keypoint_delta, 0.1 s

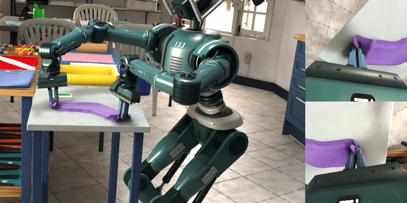R -337 544 1746, 11 99 2, -97 11 -22, 7. L -69 543 1661, -9 99 10, -70 -13 70, 5. Base. Camera 559, 2 28 96, 100 -8 0

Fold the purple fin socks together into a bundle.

R500506500495501500508499503 L484474510504501494498499503
